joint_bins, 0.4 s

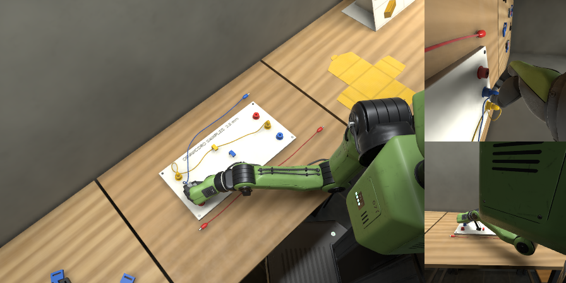R joints -3 4 109 -44 -61, 543 -219 43, 57 -57 -60, 71 70 2, 2, tips 14 34 123, 16 57 125, 7 45 63, -11 43 55. Torso joints 717. Base. Camera 415 230 1104, 3 -51 -86, -100 4 -6

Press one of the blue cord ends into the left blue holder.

128 129 126 130 129 0 129 128 128 128 129 129 128 128 128 128 128 128 128 128 128 128
